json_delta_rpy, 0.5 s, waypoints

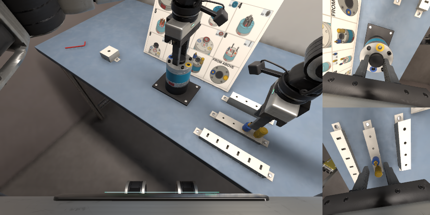R 300 -271 81, 0 0 -100, 81 -58 0, 38. L 488 -58 143, 0 0 -100, -83 56 0, 35. Base. Head 0 57. Camera 110 0 439, 54 0 -84, 0 -100 0

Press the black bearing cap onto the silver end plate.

{"right": {"position": {"x": 0.1, "y": 0.0, "z": -0.3}}, "left": {"position": {"x": 0.0, "y": 0.1, "z": 0.0}, "rotation": {"roll": 0.1, "pitch": 0.0, "yaw": 0.0}, "grip": 0.42}, "head": {"pan": 0.0, "tilt": -0.1}}
